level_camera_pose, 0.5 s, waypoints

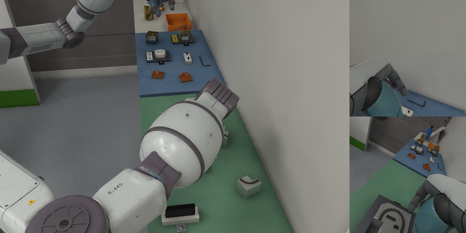R 45 659 730, -9 100 2, -10 -3 99, 38, tips 21 19 153, 22 97 154, 9 56 79. L -41 449 1224, 38 87 -30, -67 3 -74, 34, tips 21 -21 153, 21 -95 154, 8 -55 93. Camera 718, 0 63 78, 100 0 0
R511665432491600502490497599038t500500500i500500500m500500500 L490612556538587470433503426034t500500500i500500500m500500500

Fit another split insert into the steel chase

R518656424505599509541490591037t501500500m500498512 Li500499500
